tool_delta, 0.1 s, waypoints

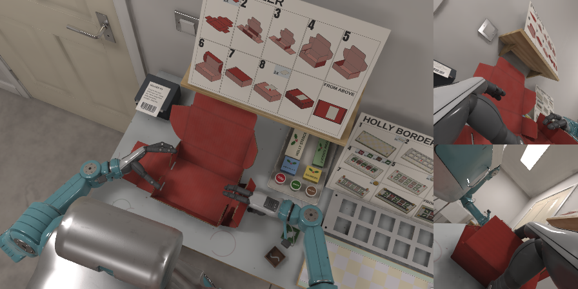R 70 1351 381, -64 71 29, -65 -71 29, 96, tips 16 -12 123, 21 104 125, 4 106 125. L -156 1314 474, 92 12 -38, -40 24 -89, 96, tips 15 12 123, 21 -106 124, 4 -106 125. Base. Camera 2281, 0 92 39, 100 0 0

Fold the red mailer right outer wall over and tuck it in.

R500500500501500500500t500500501i500502499m500499500 L492503501499500500500t500500500i500501500m500500500 B500500500
